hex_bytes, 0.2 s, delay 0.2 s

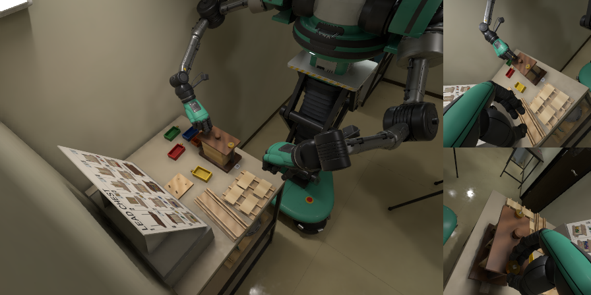R -141 734 701, 0 100 0, 57 0 -82, 18, tips 14 30 124, 24 63 125, 6 62 125, -10 43 56, -22 41 51. L 106 563 357, -7 100 -5, 58 0 -81, 13, tips 15 -33 124, 24 -61 125, 7 -61 125, -10 -40 66, -21 -39 60. Base. Camera 1672, -7 78 63, 100 9 0

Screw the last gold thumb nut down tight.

800800800800800800F8A7D576A82A80682A80D7FC82780E800800800800800800800800800800800800DCD800800800800800800800800800800800800800800800800800800
